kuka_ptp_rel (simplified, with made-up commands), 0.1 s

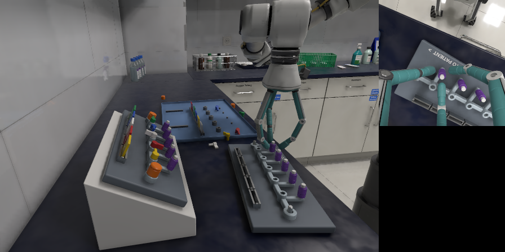R joints 48 29 -55 102 -125 107 165, 455 -56 53, 0 0 -100, 32 95 0, 27, tips 0 -20 199, 17 10 200, -18 10 199. Torso joints 441. Base. Camera 827 387 326, -29 -88 -38, -95 32 -2

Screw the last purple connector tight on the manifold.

PTP_REL {A1 0.79, A2 0.35, A3 -1.05, A4 -0.03, A5 0.74, A6 -0.71, A7 -6.00}
